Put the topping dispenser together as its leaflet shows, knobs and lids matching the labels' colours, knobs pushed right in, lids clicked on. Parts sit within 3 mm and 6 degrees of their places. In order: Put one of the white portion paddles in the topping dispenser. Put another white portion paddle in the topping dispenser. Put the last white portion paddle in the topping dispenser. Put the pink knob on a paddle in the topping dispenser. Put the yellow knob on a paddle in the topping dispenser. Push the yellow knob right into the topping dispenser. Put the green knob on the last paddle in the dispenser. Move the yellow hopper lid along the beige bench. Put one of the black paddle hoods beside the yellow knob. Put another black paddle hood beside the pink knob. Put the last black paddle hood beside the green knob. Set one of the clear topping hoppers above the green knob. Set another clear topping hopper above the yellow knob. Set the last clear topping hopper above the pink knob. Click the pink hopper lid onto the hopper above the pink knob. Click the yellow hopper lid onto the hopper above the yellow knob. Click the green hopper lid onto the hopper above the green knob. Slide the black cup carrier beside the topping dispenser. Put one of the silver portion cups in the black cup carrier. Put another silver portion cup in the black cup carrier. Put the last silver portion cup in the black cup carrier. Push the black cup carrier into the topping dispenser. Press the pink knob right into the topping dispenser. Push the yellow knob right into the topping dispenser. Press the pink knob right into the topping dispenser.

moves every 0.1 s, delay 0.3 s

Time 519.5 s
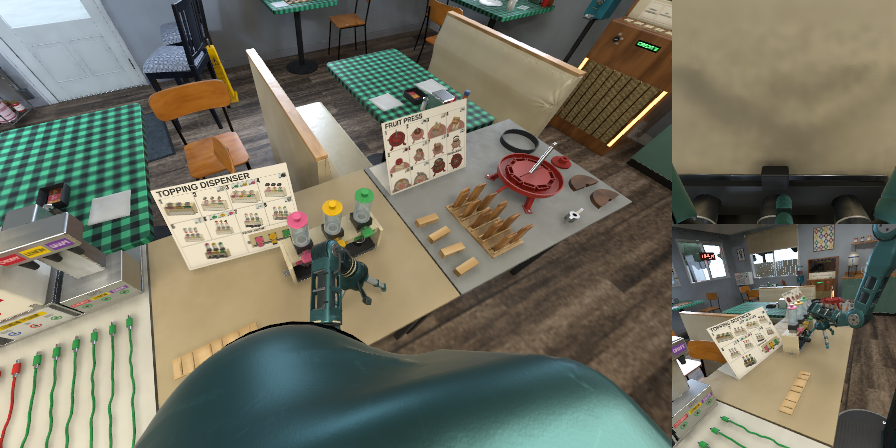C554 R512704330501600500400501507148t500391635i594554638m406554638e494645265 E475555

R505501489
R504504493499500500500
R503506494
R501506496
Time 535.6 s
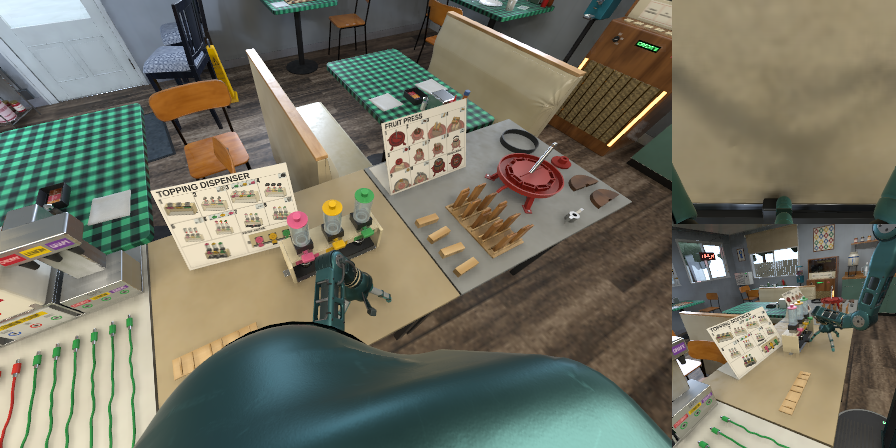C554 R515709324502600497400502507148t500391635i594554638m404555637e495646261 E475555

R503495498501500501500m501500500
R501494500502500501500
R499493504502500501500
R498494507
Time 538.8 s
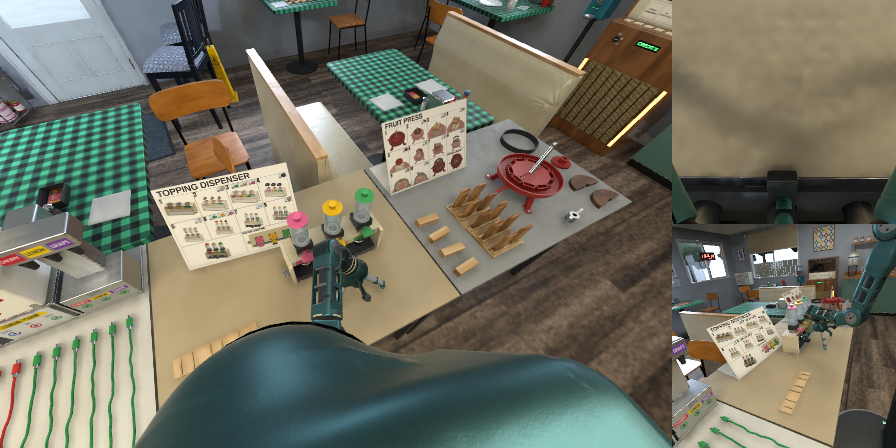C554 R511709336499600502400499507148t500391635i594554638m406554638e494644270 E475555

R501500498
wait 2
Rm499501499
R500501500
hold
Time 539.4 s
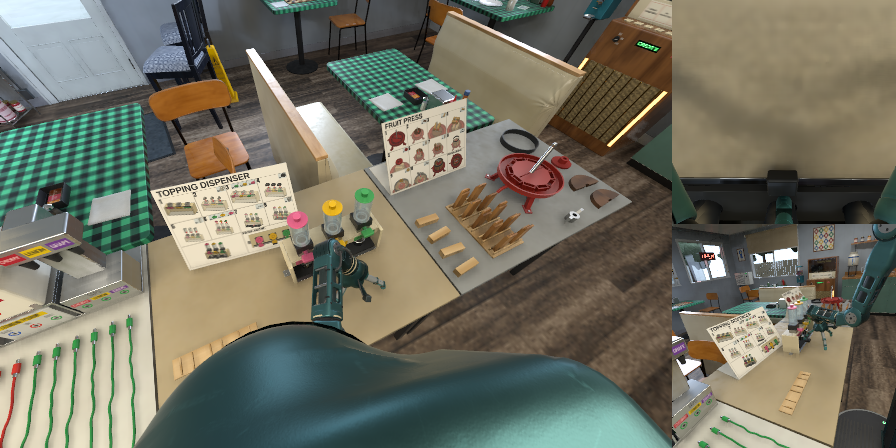C554 R511709335499600502400499507148t500391635i594554638m406554638e494644270 E475555

hold
R500499500
R500498500
R499497501m499501499
R499496501m499500500
R500495501
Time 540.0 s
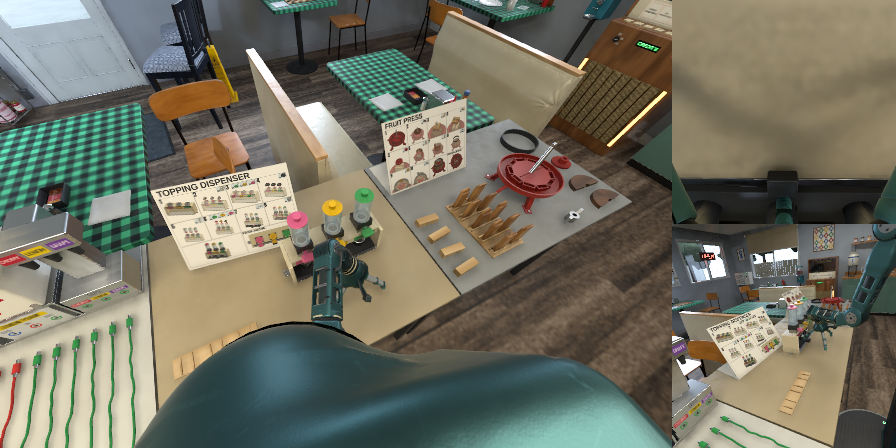C554 R512709335499600502400499507148t500391635i594554638m405555637e494644270 E475555

R501495500
R502494499
R503492496
R505491488501500501500m501500500
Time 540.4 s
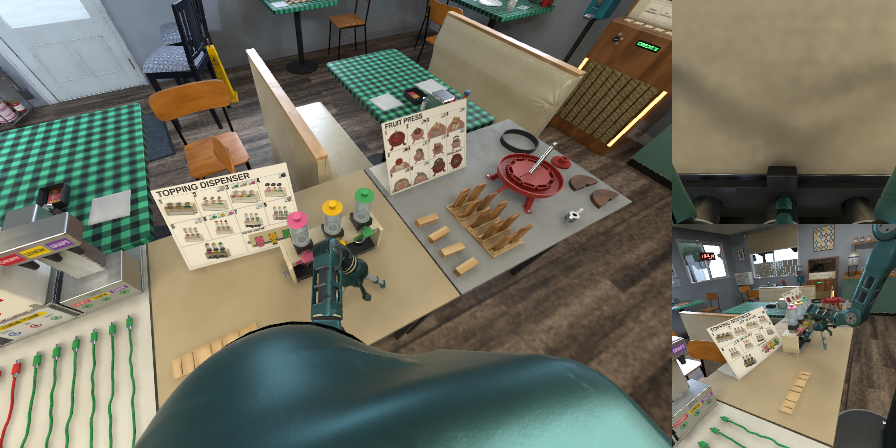C554 R511707335500600502400499507148t500391635i594554638m404555637e494644270 E475555

R508491480502500501500
R511491475502500501500
R514489474502500501500
R515484473502500501500
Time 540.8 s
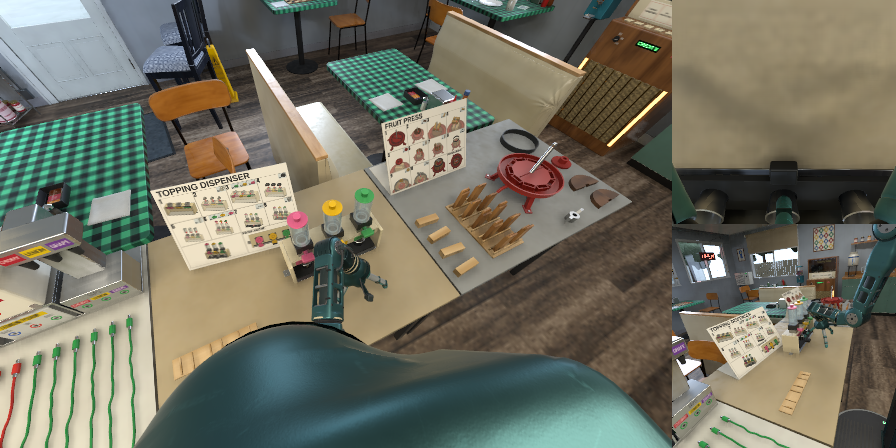C554 R513704333499600503400499507148t500391635i594554638m405555637e495645267 E475555

R515479472503500501500
R514477471503500501500
R513477471503500502500
R512480476503500502500
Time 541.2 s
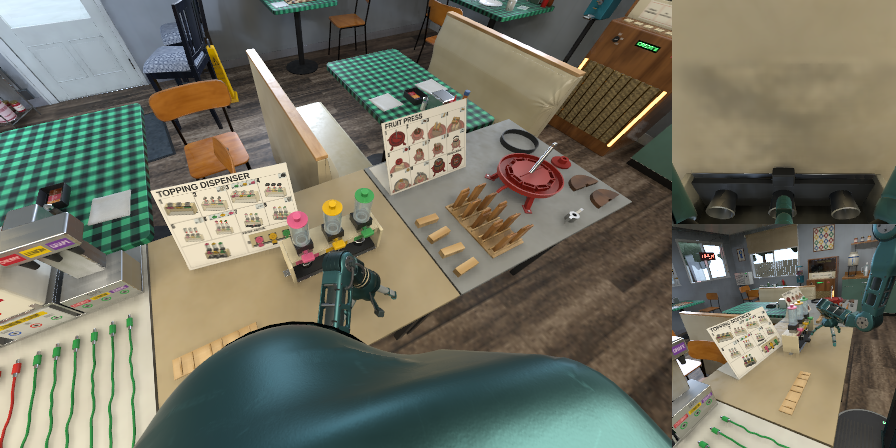C554 R518699322497600506400497507148t500391635i594554638m405555637e495647255 E475555

R510485481502500501500
R506492490501500500500
R502497497
hold
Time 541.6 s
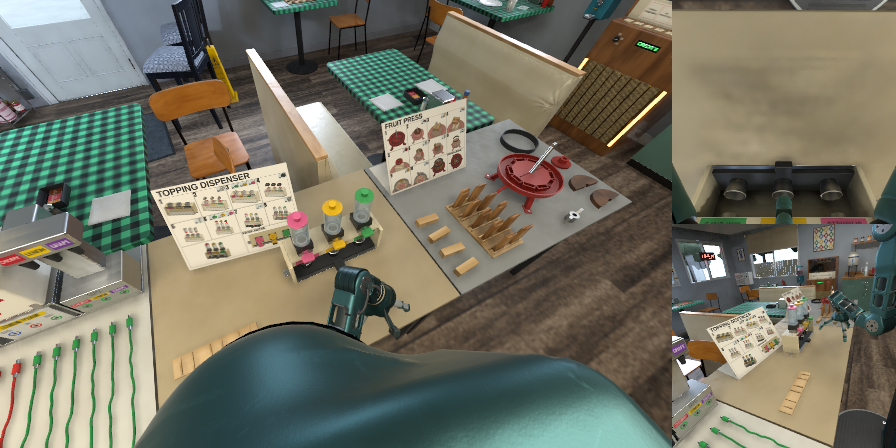C554 R524689311494599512400494507148t500391635i594554638m405555637e494648244 E475555

hold
Rt500502502i500500501m501499501
Rt500507507i495497505m506497505
Rt500515513i487492511m514492511
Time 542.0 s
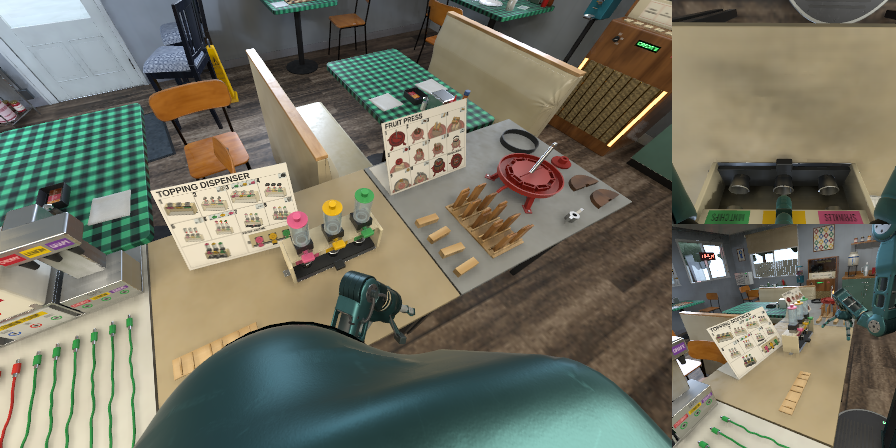C554 R525687308494599513400493506148t500391635i594554638m405555637e493647241 E475555

Rt500520514i481489513m519489513
Rt500518511i483490511m517490511
hold
hold
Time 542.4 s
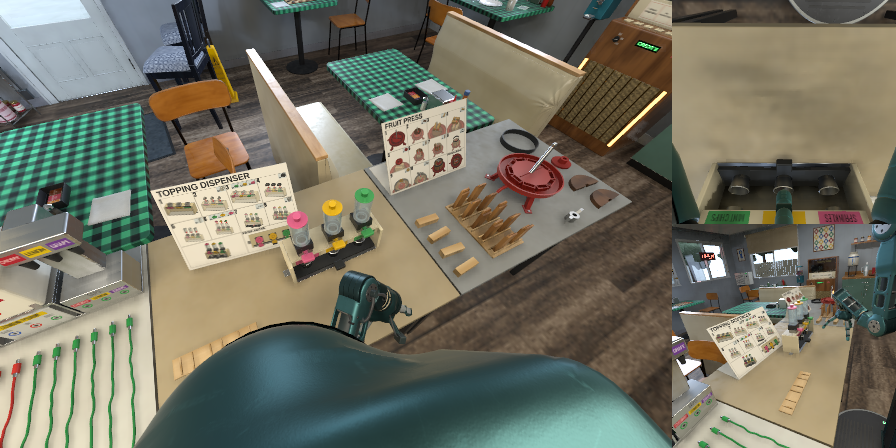C554 R525687308494599513400493507148t500401644i587550644m413550644e493647242 E475555

hold
hold
R495498503501497500500t500502501i498499501m502499501
R490494505502494500500t500505502i494496503m507496503
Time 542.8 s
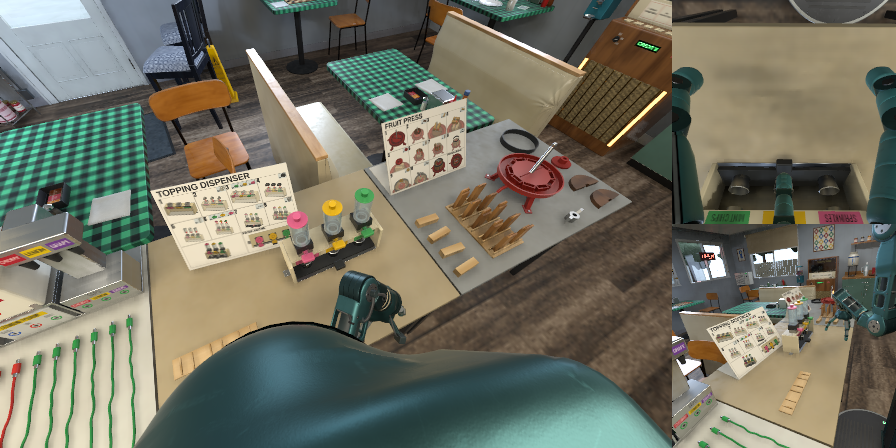C554 R525687308494599513400493507148t500416652i574542652m427542652e493647242 E475555

R486490507504491500500t500502500i498499500m502499500
R484486509505488500500t500506499i494497499m506497499
R483486511506487500500t500509499i493496498m507496498
R483487511506487501500t500510500i492495499m509495499
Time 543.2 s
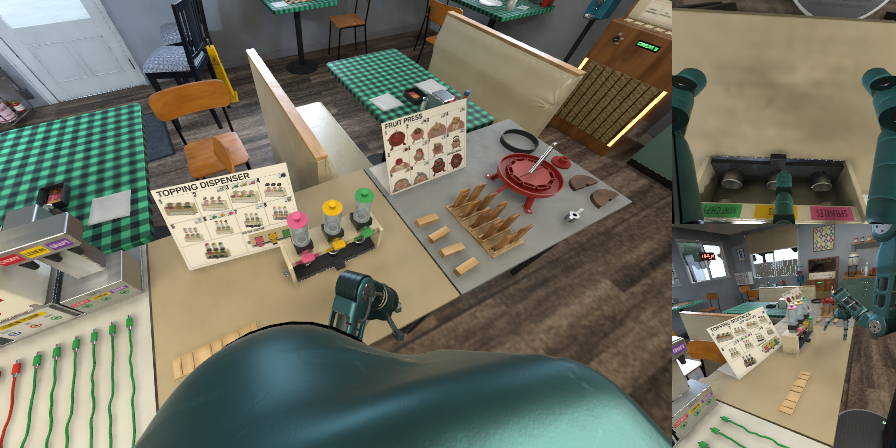C554 R523685309494599514400493500146t500419653i571541654m430540654e493647241 E475555

R483487510506487500500t500509500i491495500m510494500
R483486508507487500500t500506500i490494500m511494500
R483486509507487500500t500505500i490494500m511494500
R483486510506487499500t500505500i490494500m510494500
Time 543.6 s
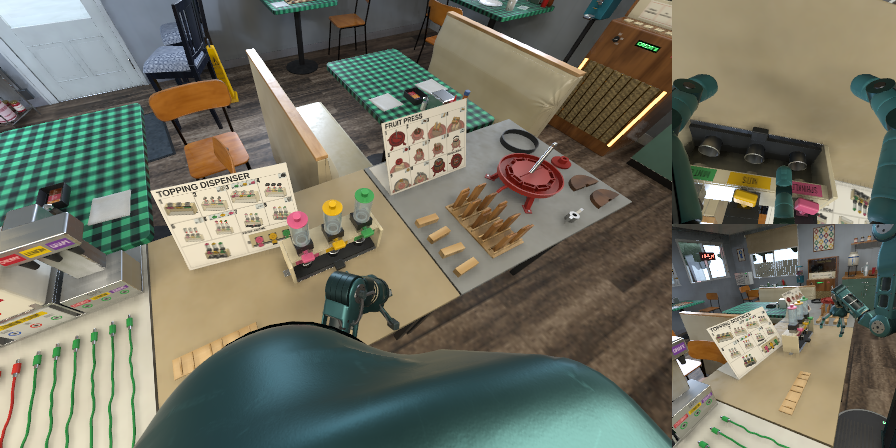C554 R515679314490597521402494481126t500428653i562536653m439535652e493647239 E475555

R481488511507487498500t500507500i490494500m511494500
R480490512507486498500t500508500i490494500m511494500
R479491512507486498500t500509500i490494500m510494500
R478491512507486498500t500509500i490494500m510494500
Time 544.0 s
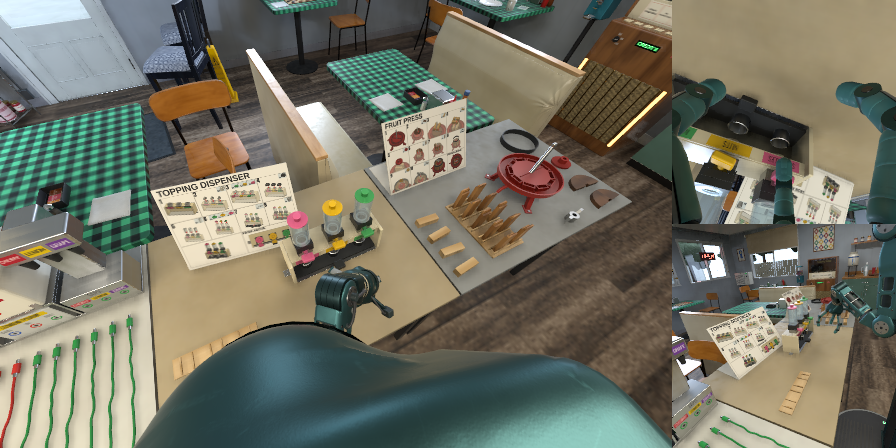C554 R508673319487595528408499462103t500435653i551529653m451528652e493647237 E475555

R479492512507486498500t500509500i490494500m510494500
R480492513507486498500t500508500i489494500m510494500
R480493513507487497500t500510500i489494500m510494500
R481494513507488497500t500512500i489494500m510494500
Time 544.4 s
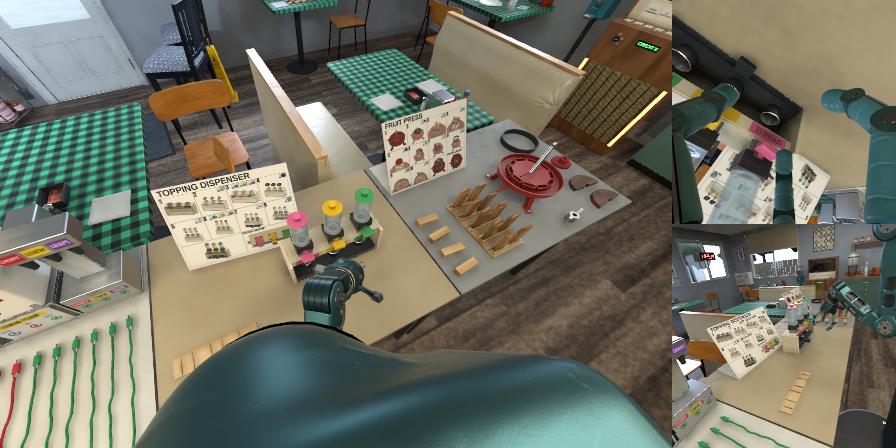C554 R498669324484592535418507443078t500446653i539523653m463522652e494647236 E475555

R483497513506490498500t500512500i489494500m510494500
R486499513504492498500t500513500i489494500m511494500
R488501513503494499500t500513500i490494500m509495500
R488503513503495499500t500513500i495497500m505497500
